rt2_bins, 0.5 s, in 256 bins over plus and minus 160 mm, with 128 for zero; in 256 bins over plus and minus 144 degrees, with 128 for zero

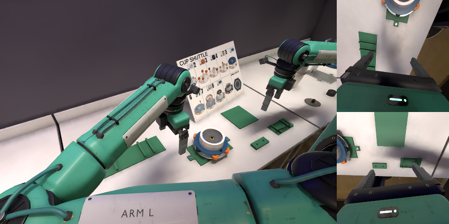R 419 -175 1022, 0 0 -100, 26 -97 0, 110. L 428 286 1032, 0 -1 -100, -100 -4 0, 109. Base. Camera 80 485 1471, 68 -36 -64, -47 -88 0

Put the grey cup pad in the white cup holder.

0 128 128 128 128 128 128 0 124 162 128 128 128 128 2 128 128 128
